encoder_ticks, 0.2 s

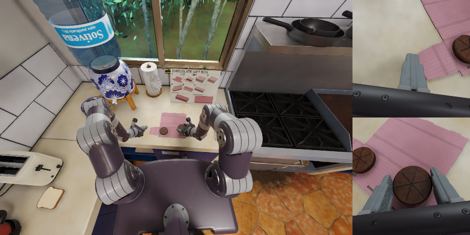R joints -5 32 79 67 147 47 0, 455 -64 50, 59 46 -66, 62 -79 1, 65. L joints 25 59 33 93 124 51 -7, 470 221 41, 61 -43 -67, -58 -82 0, 0. Torso joints 901. Base. Camera 14 -2 864, 55 -2 -83, -4 -100 0
1992,2415,2948,2811,3716,2585,2049,65,2333,2722,2424,3111,3457,2628,1973,0,901,0,0,2048

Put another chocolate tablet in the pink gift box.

1909,2454,2918,2780,3677,2570,2073,55,2334,2722,2424,3110,3456,2629,1973,0,901,0,0,2048
